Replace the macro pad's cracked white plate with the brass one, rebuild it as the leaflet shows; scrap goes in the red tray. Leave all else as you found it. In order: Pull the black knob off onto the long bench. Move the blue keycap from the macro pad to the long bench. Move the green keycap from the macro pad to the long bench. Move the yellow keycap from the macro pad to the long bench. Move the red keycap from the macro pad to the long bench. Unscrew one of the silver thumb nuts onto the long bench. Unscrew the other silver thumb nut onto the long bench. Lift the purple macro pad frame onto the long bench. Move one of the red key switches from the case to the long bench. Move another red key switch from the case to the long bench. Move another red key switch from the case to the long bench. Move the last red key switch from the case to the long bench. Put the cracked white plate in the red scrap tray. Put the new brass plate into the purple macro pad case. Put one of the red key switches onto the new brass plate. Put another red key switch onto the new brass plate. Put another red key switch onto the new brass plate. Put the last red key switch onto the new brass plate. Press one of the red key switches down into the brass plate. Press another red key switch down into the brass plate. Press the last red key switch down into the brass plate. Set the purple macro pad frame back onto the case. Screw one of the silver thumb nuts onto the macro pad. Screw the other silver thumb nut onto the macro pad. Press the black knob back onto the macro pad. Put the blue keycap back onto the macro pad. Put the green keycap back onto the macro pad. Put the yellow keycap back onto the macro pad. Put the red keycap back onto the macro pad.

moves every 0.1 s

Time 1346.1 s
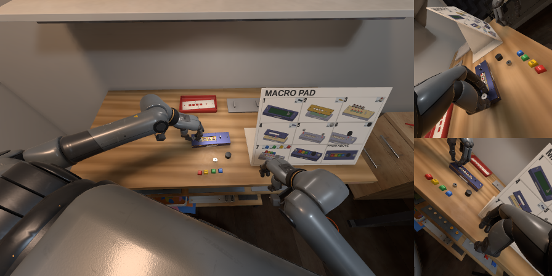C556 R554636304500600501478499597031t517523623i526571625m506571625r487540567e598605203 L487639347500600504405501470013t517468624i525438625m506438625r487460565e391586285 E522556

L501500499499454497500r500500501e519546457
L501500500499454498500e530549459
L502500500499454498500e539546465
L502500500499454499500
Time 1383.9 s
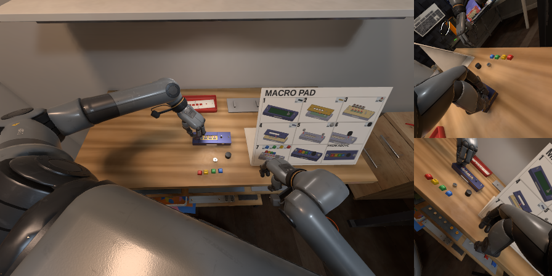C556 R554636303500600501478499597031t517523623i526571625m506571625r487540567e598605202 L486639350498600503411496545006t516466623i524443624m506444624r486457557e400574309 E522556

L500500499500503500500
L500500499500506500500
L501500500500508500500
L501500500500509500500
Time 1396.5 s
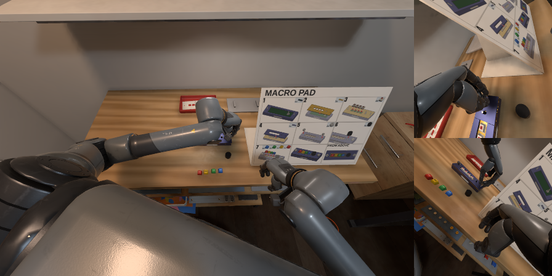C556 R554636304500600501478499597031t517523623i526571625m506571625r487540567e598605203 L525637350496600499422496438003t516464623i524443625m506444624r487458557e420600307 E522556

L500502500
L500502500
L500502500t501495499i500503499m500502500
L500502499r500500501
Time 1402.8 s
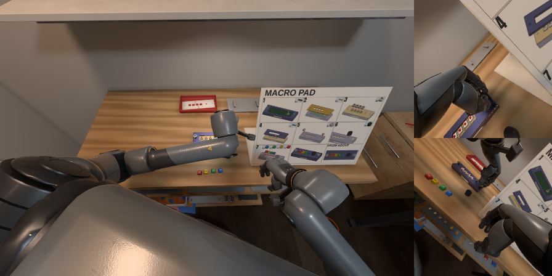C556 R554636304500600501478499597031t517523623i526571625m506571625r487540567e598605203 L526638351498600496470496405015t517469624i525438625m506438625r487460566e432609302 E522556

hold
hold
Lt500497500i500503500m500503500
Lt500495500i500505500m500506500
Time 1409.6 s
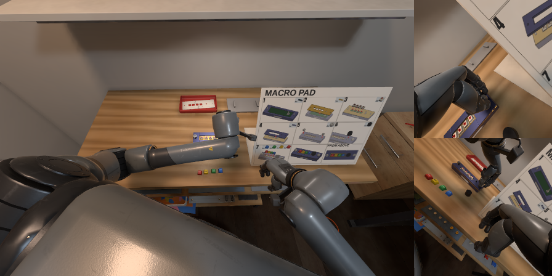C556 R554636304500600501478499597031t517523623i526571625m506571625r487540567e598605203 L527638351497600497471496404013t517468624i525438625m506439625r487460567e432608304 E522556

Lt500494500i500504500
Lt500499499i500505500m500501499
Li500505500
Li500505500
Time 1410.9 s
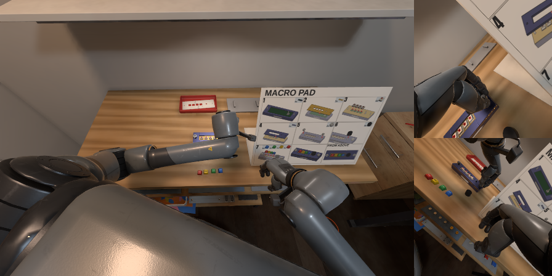C556 R554636304500600501478499597031t517523623i526571625m506571625r487540567e598605203 L527639351497600497470496405007t517466624i524443624m506440625r487460561e431607304 E522556

L499500500500520500500t501492498i500503499m500504498r500499498
L499500500500526500500t501491498r500499498
L499501500500529500500t500492498r500499498
L499500500500529500500r500499498
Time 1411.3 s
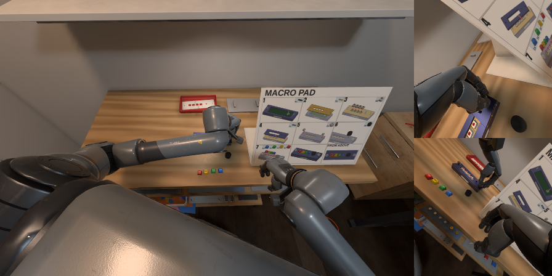C556 R554636304500600501478499597031t517523623i526571625m506571625r487540567e598605203 L526639350496600498442496419006t518465624i524443624m506441624r487459559e423602306 E522556

L499500501500529500500
L499500501499529500500
L500500501499529500500
L500500501500529500500
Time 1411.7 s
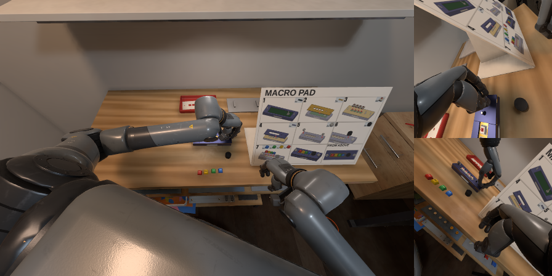C556 R554636304500600501478499597031t517523623i526571625m506571625r487540567e598605203 L525639349495600500413495450006t518465624i524444624m506441624r487458557e418593312 E522556

L500500501500529499500
L500500502500529499500
L500500501500529500500t498492497r500499499
L500500501500529500500
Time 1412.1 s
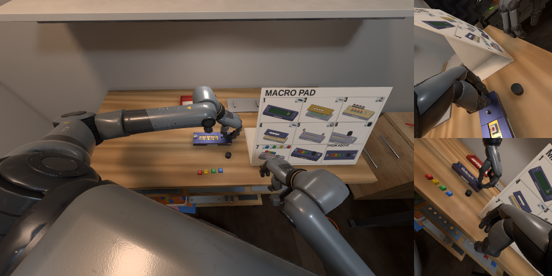C556 R554636304500600501478499597031t517523623i526571625m506571625r487540567e598605203 L524639349496600502400496496006t518465624i524444624m506441624r486458557e417584319 E522556

L500500501500529500500
L500500502500529500500
L501500501500529500500
L501499501499529500500
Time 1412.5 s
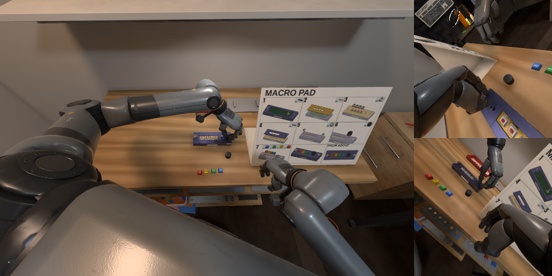C556 R554636304500600501478499597031t517523623i526571625m506571625r487540567e598605203 L523639349497600504407496537006t517465623i524444624m506441624r486457556e423580324 E522556

L501500501499529500500
L501500500500529500500
L501499500500530500500
L502500500500529500500
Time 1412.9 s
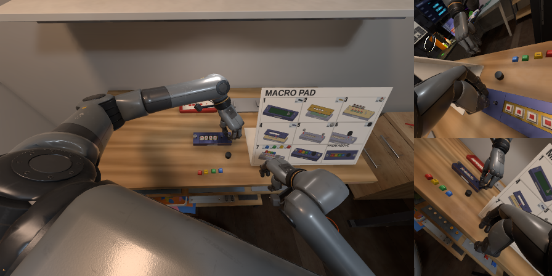C556 R554636304500600501478499597031t517523623i526571625m506571625r487540567e598605203 L522639350499600505431496573006t517465623i524444624m506441624r486457556e432580328 E522556

L502500500500524500500
L501500499500517500500t498492498
L501500499500509500500
hold
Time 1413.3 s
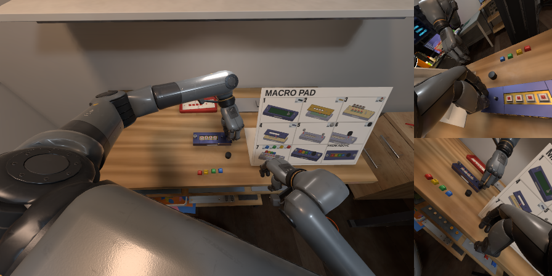C556 R554636304500600501478499597031t517523623i526571625m506571625r487540567e598605203 L521639350501600505451496587006t517465623i524445624m506441624r486457556e438579330 E522556

L502500499
hold
Lt499494498i500501500m500503499
L502500499499501501500t500498500m500501500
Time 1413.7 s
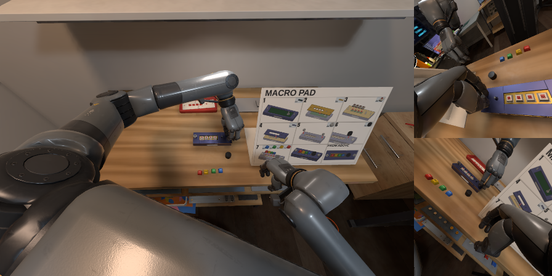C556 R554636304500600501478499597031t517523623i526571625m506571625r487540567e598605203 L521639350501600505452496588006t516465624i524444624m506441624r486457556e439579330 E522556

L502500500499499501500t500501500i500499500m500499500
L503499501499492501500t500501500
L503498501500483501500t499502500i500497500m500498500
L503498501500470500500t499502500i500497500m500497500
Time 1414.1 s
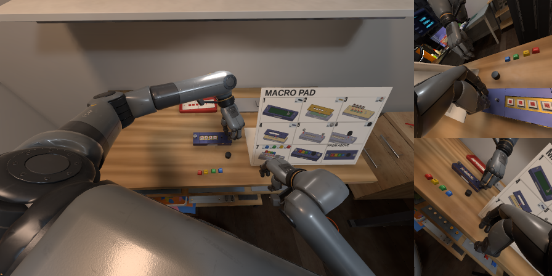C556 R554636304500600501478499597031t517523623i526571625m506571625r487540567e598605203 L522638350499600504442496581010t517468624i524442624m506439625r486457556e437579330 E522556

L501499500500458500500t499502500
L500499499500453500500m500499500
L500499500501454500500i500499500
L500500500501454499500
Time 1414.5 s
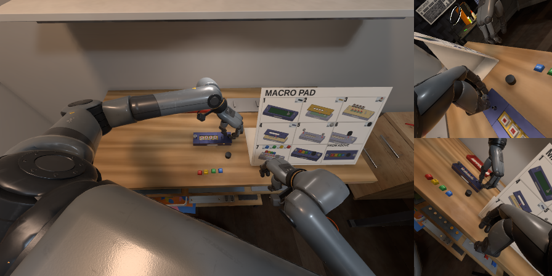C556 R554636304500600501478499597031t517523623i526571625m506571625r487540567e598605203 L524638350495600503403495522014t516469624i525440624m506437625r486457556e423581324 E522556

L501500499500455499500
L501500498500455499500
L501500499501455500500r500501501
L501500499501454500500i500499500r500501502
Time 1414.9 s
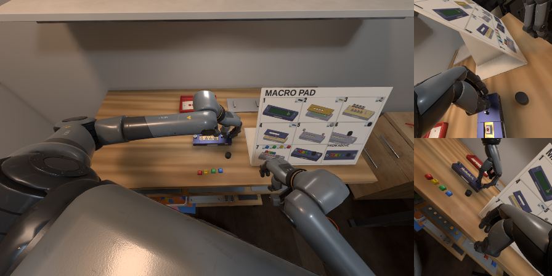C556 R554636304500600501478499597031t517523623i526571625m506571625r487540567e598605203 L525638350495600499410495457014t516469624i525440624m506437625r486457557e416588315 E522556

L502501500501454500500r500501503
L501502500501454500500t501500500r500501504
L501501500501456500500i500499500r500501505
L500501500501463501500r500501505
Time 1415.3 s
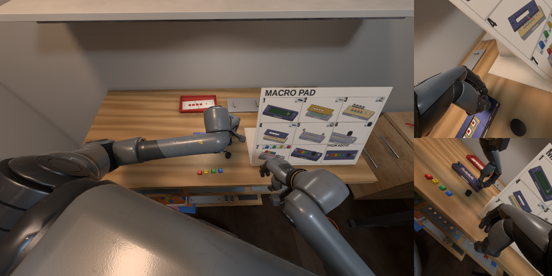C556 R554636304500600501478499597031t517523623i526571625m506571625r487540567e598605203 L526638351498600497454496411015t517469624i525439624m506437625r487459562e424602307 E522556

L500501500501473501500r500501505
L500501500500486501500r500501504
L500501500500495501500
L499500500
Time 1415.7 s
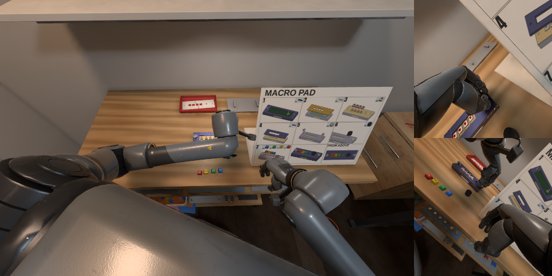C556 R554636304500600501478499597031t517523623i526571625m506571625r487540567e598605203 L526638351498600497472496404015t517469624i525438624m506437625r487460566e431606305 E522556

hold
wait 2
Lt500494500i500504501m500505500
hold
Lt500494500i500505500m500505500
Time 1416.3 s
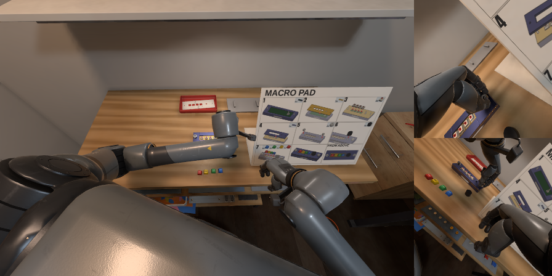C556 R554636304500600501478499597031t517523623i526571625m506571625r487540567e598605203 L526638351497600497471496404011t517467624i525439625m506440625r487460566e431606305 E522556

Lt500497499i500503499m500501499
Lt500493498i500504499m500502499
Lt501490497i500505498m500504498r500500497
Lt501490497
Lt501490497i500506498r500500497
Lm500504498r500500497
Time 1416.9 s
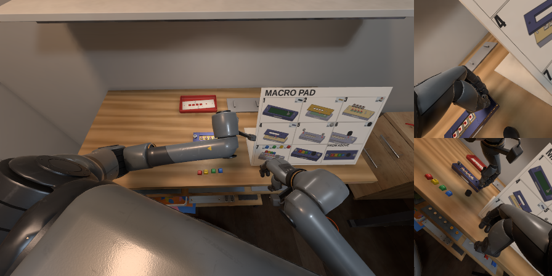C556 R554636304500600501478499597031t517523623i526571625m506571625r487540567e598605203 L526638351497600497471496404008t517465624i525441625m506441625r487460563e431606305 E522556

L500501500r500500497
hold
Lr500500497
hold
hold
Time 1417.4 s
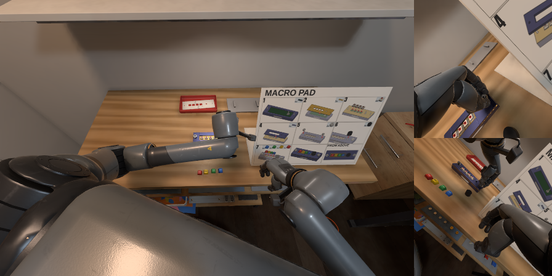C556 R554636304500600501478499597031t517523623i526571625m506571625r487540567e598605203 L526639351497600497471496404007t517465624i525441625m506441624r487460559e431606305 E522556

L500500500500503500500r500499498
L500501500500509500500
L500501500500516500500
L499500500500523500500r500499499
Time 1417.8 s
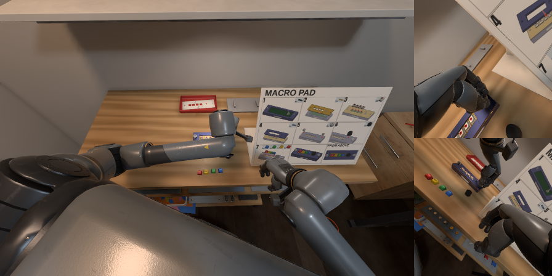C556 R554636304500600501478499597031t517523623i526571625m506571625r487540567e598605203 L526639351497600497459496409007t517465624i525442625m506441624r487459557e428605306 E522556

L499500500500528500500
L499500501500529500500
L499500501500529500500
L500500501500529500500
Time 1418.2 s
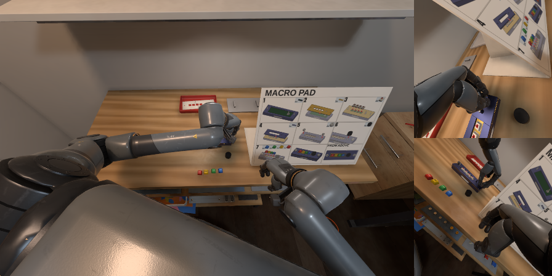C556 R554636304500600501478499597031t517523623i526571625m506571625r487540567e598605203 L526639350495600499426496433007t518465624i525442625m506442624r487458557e420597309 E522556

L500500501500529500500
L500500501499529500500
L500500501499529500500
L500500501500528500500
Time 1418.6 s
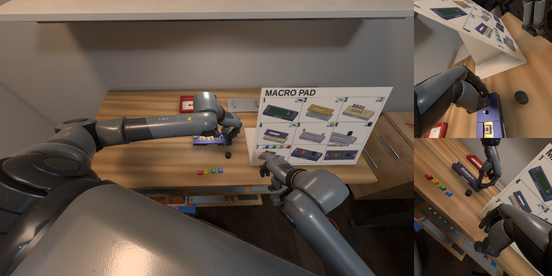C556 R554636304500600501478499597031t517523623i526571625m506571625r487540567e598605203 L525639350495600501405495470006t518465624i524442625m506442624r487458557e416587316 E522556

L500500501500528499500
L500500501500529500500
L500500501500529500500
L500500501499529500500
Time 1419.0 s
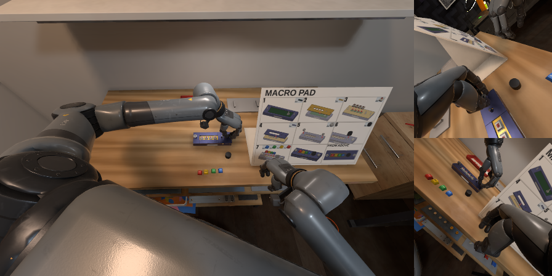C556 R554636304500600501478499597031t517523623i526571625m506571625r487540567e598605203 L524639350496600503401496512006t518465624i524442625m506442624r487458557e419580322 E522556

L500499501499529500500
L500500501500529500500
L500500501500529500500t499491497m500502499r500499500
L500500500500529500500
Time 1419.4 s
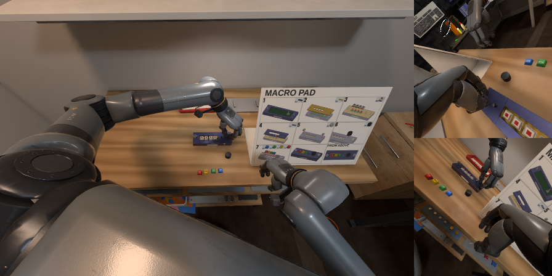C556 R554636304500600501478499597031t517523623i526571625m506571625r487540567e598605203 L523639350498600504412496547006t518465624i525442625m506442624r487458557e426579326 E522556

L501500500500530501500
L501500500500530501500
L501500500500526500500
L501500500500520500500
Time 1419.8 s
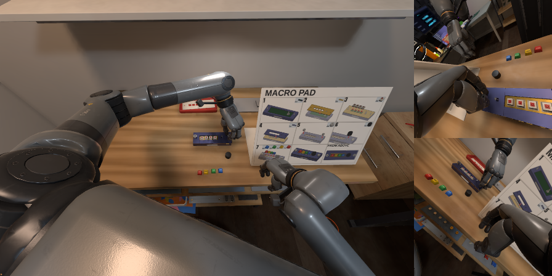C556 R554636303500600501478499597031t517523623i526571625m506571625r487540567e598605203 L522639351500600505439496579006t517465623i525442625m506442624r486457557e436578330 E522556

L501500500500513501500
L501500500500506501500
hold
hold
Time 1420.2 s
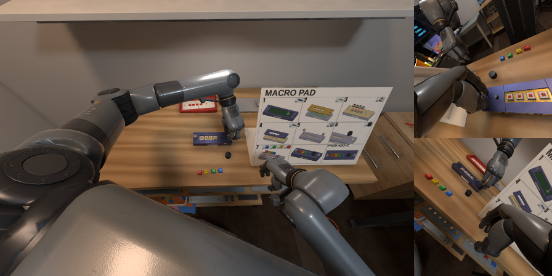C556 R554636304500600501478499597031t517523623i526571625m506571625r487540567e598605203 L522639351500600505453496588006t517465623i524442625m506442624r486457557e440578331 E522556

Lt500496499i500503499m500502500
L501500500499499501500t500499500i500501500m500501500
L501499500499492501500t500501500i500499500m500499500
L501498499500483500500t500501500i500498500m500498500
L501498499501469500500t500502500i500497500m500497500
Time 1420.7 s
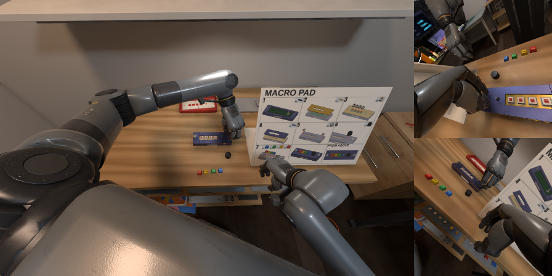C556 R554636303500600501478499597031t517523623i526571625m506571625r487540567e598605203 L522638351499600504442496581010t517467624i525440625m506441624r486457557e437578330 E522556

L500498499500458500500i500497500m500497500
L499498499500454499500t500501499m500499500
L499499499500454500500
L500500499500454500500i500499500r500501502
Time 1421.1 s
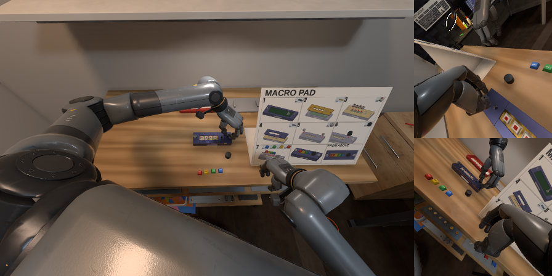C556 R554636304500600501478499597031t517523623i526571625m506571625r487540567e598605203 L523638350496600503405495530014t517469623i525438625m506439624r486457557e422579324 E522556

L501501499500455499500m500499500r500501505
L501501498501455499500r500501505
L501501498501455500500r500501505
L501501499501454500500r500501505
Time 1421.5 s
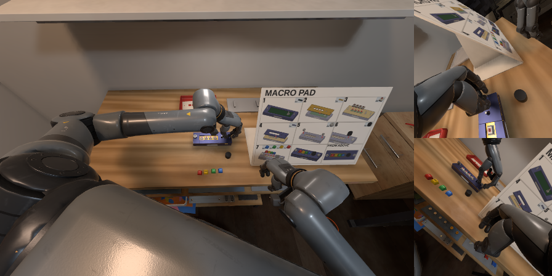C556 R554636304500600501478499597031t517523623i526571625m506571625r487540567e598605203 L525638349495600499407495465015t517469623i525437625m506438624r487459562e416586316 E522556

L501501501501454500500r500501504
L500502501501454500500r500501503
L500502500501456500500
L500502500501463501500r500500501
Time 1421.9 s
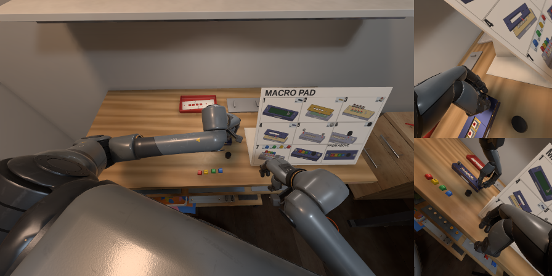C556 R554636304500600501478499597031t517523623i526571625m506571625r487540567e598605203 L526638350497600497442496419015t517469623i525437625m506438624r487460566e424601308 E522556

L500501500501473501500
L500501500500486501500
L499501500500495501500
hold
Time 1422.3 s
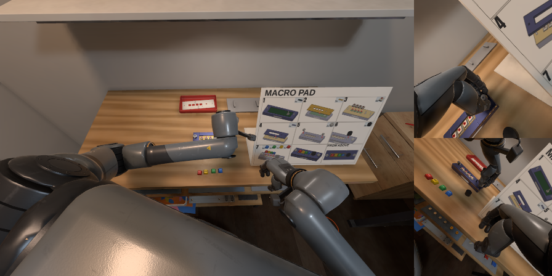C556 R554636304500600501478499597031t517523623i526571625m506571625r487540567e598605203 L526638351498600497471496404015t517469623i525437625m506438624r487460567e430605306 E522556

hold
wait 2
Lt500499500i500504499m500502500
L499500500t500496500i499507499m500504500
Lm500504500
